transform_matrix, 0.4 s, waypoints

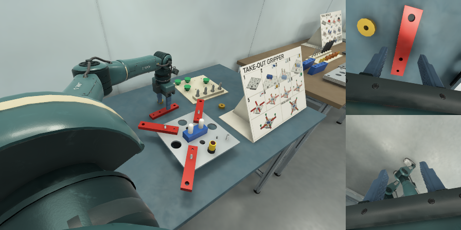R 309 -421 167, 0 0 -100, -68 -73 0, 60. L 467 585 52, 0 0 -100, -5 -100 0, 58. Base. Head 50 40. Camera 84 65 523, 49 59 -64, 76 -64 0
right matrix: 0.734 -0.679 0.004 0.309 -0.679 -0.734 -0.002 -0.421 0.004 -0.001 -1.000 0.167; gripper: 0.060
left matrix: 0.999 -0.052 -0.002 0.467 -0.052 -0.999 -0.004 0.585 -0.002 0.004 -1.000 0.052; gripper: 0.058
base: 0.000 0.000 0.000
head: 0.871 0.699

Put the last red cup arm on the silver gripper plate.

right matrix: 0.734 -0.679 0.003 0.309 -0.679 -0.734 -0.003 -0.421 0.004 0.000 -1.000 0.167
left matrix: 0.998 -0.057 -0.001 0.468 -0.057 -0.998 -0.001 0.584 -0.001 0.001 -1.000 0.016
